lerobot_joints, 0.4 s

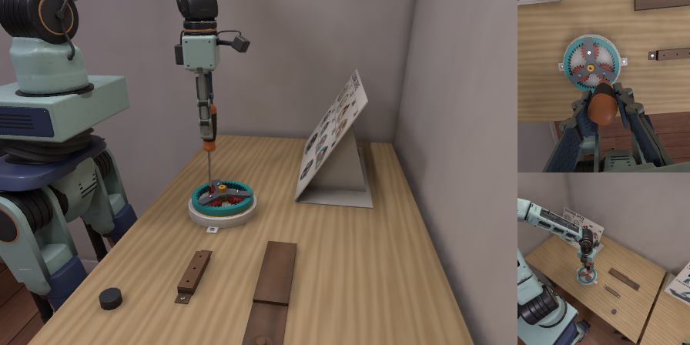R joints -74 45 -82 137 60 54 119, 348 32 225, 0 0 -100, 19 -98 0, 32. Torso joints 450. Base. Camera 600 -701 466, -17 89 -42, 98 19 -1
{"j1.pos": -73.7, "j2.pos": 45.4, "j3.pos": -82.1, "j4.pos": 136.9, "j5.pos": 60.0, "j6.pos": 54.4, "j7.pos": 118.8, "grip.pos": 23, "t1.pos": 449.8, "forward.pos": 0.0, "left.pos": 0.0, "turn_left.pos": 0.0}

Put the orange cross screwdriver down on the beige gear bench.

{"j1.pos": -74.7, "j2.pos": 42.5, "j3.pos": -80.8, "j4.pos": 136.4, "j5.pos": 57.3, "j6.pos": 52.4, "j7.pos": 104.9, "grip.pos": 17, "t1.pos": 451.6, "forward.pos": -0.1, "left.pos": 0.1, "turn_left.pos": 0.0}
